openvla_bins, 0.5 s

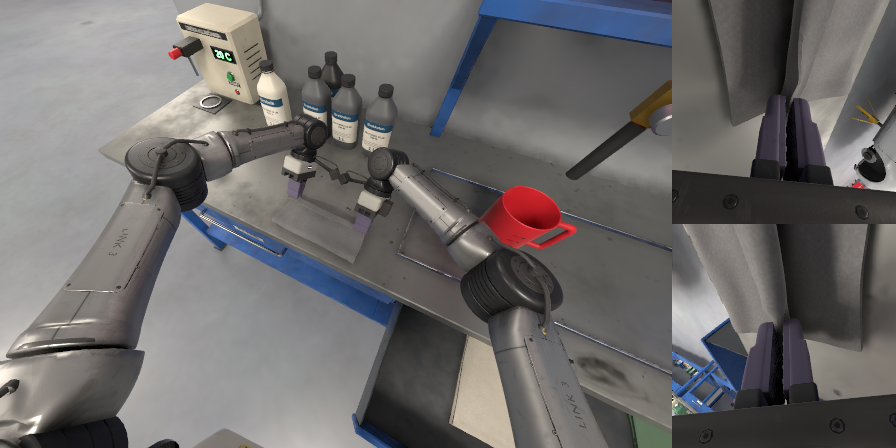R 70 7 601, -30 84 46, 43 -31 85, 5. L -121 -95 660, -30 83 46, -43 31 -84, 4. Base. Head 20 59. Camera 1440, 0 -51 -86

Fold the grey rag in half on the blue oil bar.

128 128 128 128 128 128 102 128 128 128 128 128 128 103 128 128 128 128 128
